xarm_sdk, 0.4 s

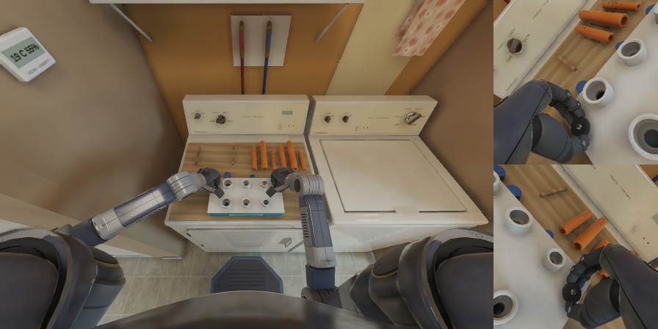R 434 -130 991, 0 1 -100, 96 29 0, 22, tips 10 29 124, 24 65 125, 7 66 125, -10 40 60, -21 40 55. L 432 141 990, 0 1 -100, -95 31 0, 21, tips 15 -29 124, 24 -65 125, 6 -64 125, -10 -43 56, -22 -42 51. Base. Head 0 55. Camera 105 1 1626, 57 0 -82, 0 -100 0
right.set_servo_cartesian([434.3, -129.7, 990.7, 179.8, -0.3, 106.7])
right.set_gripper_position(190)
right.move_thumb(10.1, 28.7, 123.7)
right.move_index(24.0, 64.6, 124.9)
right.move_middle(6.7, 65.7, 124.9)
right.move_ring(-10.0, 40.3, 60.1)
right.move_little(-21.2, 39.6, 54.6)
left.set_servo_cartesian([432.3, 141.3, 990.4, 179.9, 0.3, -107.8])
left.set_gripper_position(185)
left.move_thumb(15.0, -28.8, 124.3)
left.move_index(24.3, -65.4, 125.2)
left.move_middle(5.6, -64.0, 125.1)
left.move_ring(-10.1, -42.9, 56.1)
left.move_little(-21.7, -41.7, 51.3)
base.move(0.0, 0.0, 0.0)
head.move(0.0, 55.0)

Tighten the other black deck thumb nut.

right.set_servo_cartesian([434.9, -131.0, 991.5, 179.9, 0.0, 95.4])
right.set_gripper_position(49)
right.move_thumb(20.9, 52.8, 115.6)
right.move_index(21.7, 54.2, 122.1)
right.move_middle(5.4, 52.9, 120.1)
right.move_ring(-10.0, 41.3, 57.1)
right.move_little(-21.2, 40.6, 52.6)
left.set_servo_cartesian([432.1, 141.0, 990.4, 179.8, 0.4, -108.1])
left.set_gripper_position(50)
left.move_thumb(13.8, -51.8, 116.3)
left.move_index(22.4, -51.3, 121.1)
left.move_middle(5.9, -55.9, 122.1)
left.move_ring(-10.2, -43.2, 55.9)
left.move_little(-21.0, -40.8, 52.0)
base.move(0.1, -0.1, 0.0)
head.move(-0.1, 54.9)
